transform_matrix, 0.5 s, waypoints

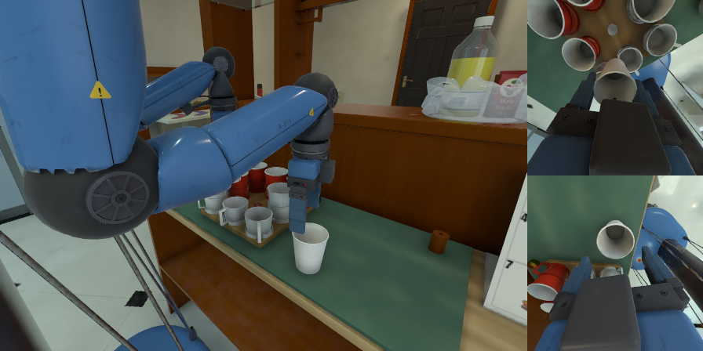R 357 -224 139, 0 1 -100, -96 -28 0, 92. L 381 36 198, 3 -1 -100, -70 -71 -1, 66. Base. Camera -3 -444 393, 68 63 -38, 67 -74 -2
right matrix: 0.283 -0.959 0.001 0.357 -0.959 -0.283 0.007 -0.224 -0.006 -0.003 -1.000 0.139; gripper: 0.092
left matrix: 0.709 -0.704 0.035 0.381 -0.704 -0.710 -0.015 0.036 0.035 -0.014 -0.999 0.198; gripper: 0.066
base: 0.000 0.000 0.000

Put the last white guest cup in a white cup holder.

right matrix: 0.391 -0.920 0.002 0.357 -0.920 -0.391 -0.001 -0.239 0.002 -0.002 -1.000 0.131
left matrix: 0.710 -0.704 0.005 0.360 -0.704 -0.710 -0.002 0.000 0.005 -0.002 -1.000 0.173
